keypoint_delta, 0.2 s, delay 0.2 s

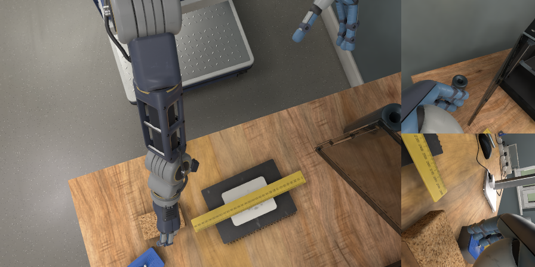R -91 898 -61, -39 91 -16, 32 -3 -95, 81, tips 13 -11 103, 18 88 104, 3 89 105, -10 88 102. L 202 538 247, -18 53 -83, -93 -35 -2, 81, tips 13 10 103, 18 -89 104, 3 -89 105, -11 -90 102. Camera 953, 0 99 17, 100 0 0

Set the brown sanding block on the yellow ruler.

R498511498t500501500i500500500m500499500r500501500 L500500500
